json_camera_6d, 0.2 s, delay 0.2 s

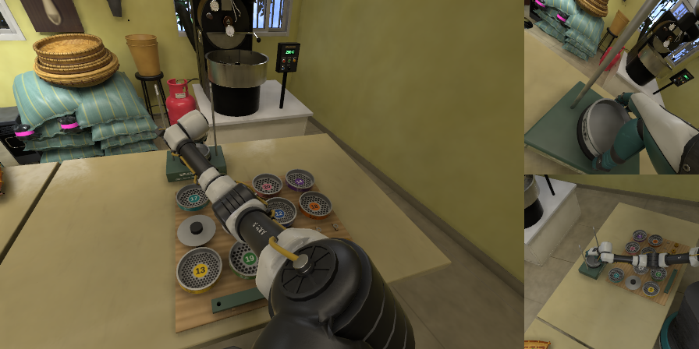R -259 -80 864, -8 71 70, -27 -69 67, 96, tips 16 -11 123, 21 114 119, 4 111 124, -13 107 121, -28 106 101. Base. Head -62 38. Camera 589, 6 -76 -65
{"arm": {"position": [-0.259, -0.080, 0.864], "rotation": [-0.959, 0.138, -0.247, -0.272, -0.695, 0.666], "gripper": 0.096, "thumb": [0.016, -0.011, 0.123], "index": [0.021, 0.114, 0.119], "middle": [0.004, 0.111, 0.124], "ring": [-0.013, 0.107, 0.121], "little": [-0.028, 0.106, 0.101]}, "base": [0.000, 0.000, 0.000], "head": [-1.078, 0.671]}

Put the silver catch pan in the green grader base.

{"arm": {"position": [-0.258, -0.092, 0.851], "rotation": [-0.959, 0.139, -0.247, -0.272, -0.699, 0.661], "gripper": 0.096, "thumb": [0.016, -0.030, 0.112], "index": [0.021, 0.124, 0.112], "middle": [0.004, 0.124, 0.114], "ring": [-0.013, 0.118, 0.114], "little": [-0.028, 0.117, 0.092]}, "base": [0.000, 0.000, 0.000], "head": [-1.076, 0.670]}
